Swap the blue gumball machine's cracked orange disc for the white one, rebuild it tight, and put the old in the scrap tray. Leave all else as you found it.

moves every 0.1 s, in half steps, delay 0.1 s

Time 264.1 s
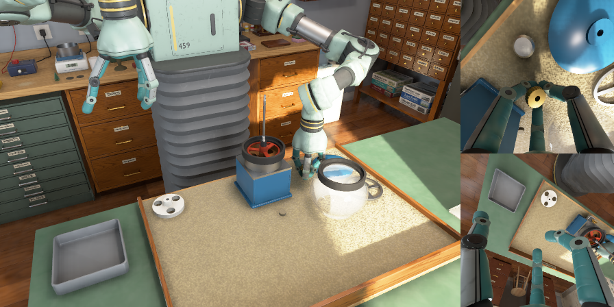C534 R453567400500600500593500537075t500410644i520512647m480512647e389524426 L551648442499600500597501524002t500511647i507497647m493496647e594581497

L499510501
hold
hold
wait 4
R503498503 L503498503
hold
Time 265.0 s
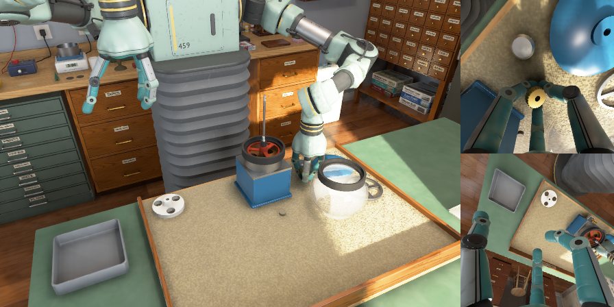C534 R453567400500600500593500537075t500410644i520512647m480512647e390524426 L550650442499600500597501524002t500511647i507497647m493496647e594582497

hold
hold
hold
Li504497500m496497500
hold
Lm496497500
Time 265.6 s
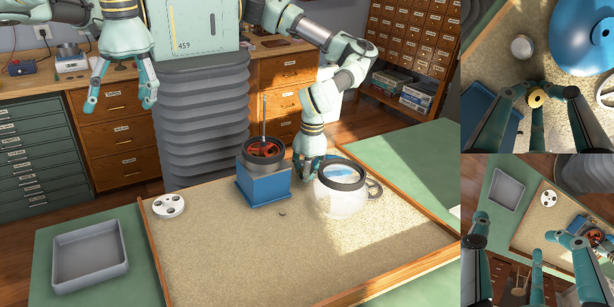C534 R454567400500600500593500537075t500410644i520512647m480512647e390524426 L551650442499600500597501525002t500511647i507496647m492496647e594582498

Li504497500m496498500
Li504498500m496498500
Li504498500m496498500
Li504498500m496498500
Li504498499m496498499
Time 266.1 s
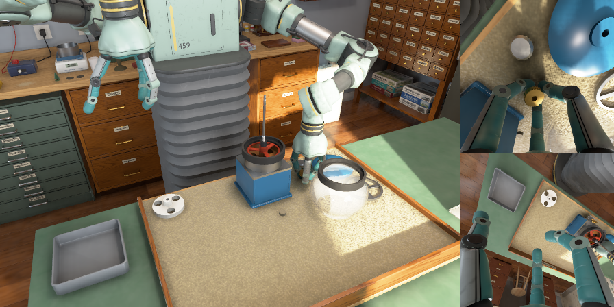C534 R454567400500600500593500537075t500410644i520512647m480512647e390524426 L551650442499600500597501525011t500510647i513493647m486492647e594582498

Li504498499m496498499
Li504498499m496497499
Li505497500m494496500
Li506496501m495497501
hold
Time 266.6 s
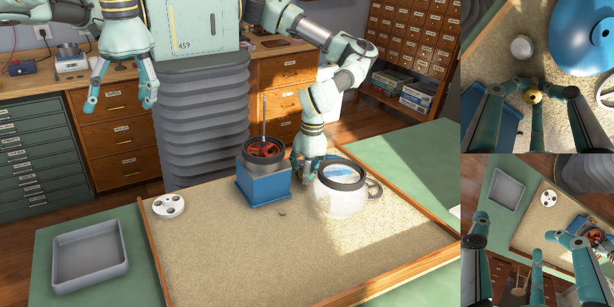C534 R454567400500600500593500537075t500410644i520512647m480512647e390524426 L551650442499600500597501525021t500510647i519489646m480488646e594582498

Li503498501
hold
hold
Lt500512500i496502500m503502500
L500498503t500521500i503498500m496498500
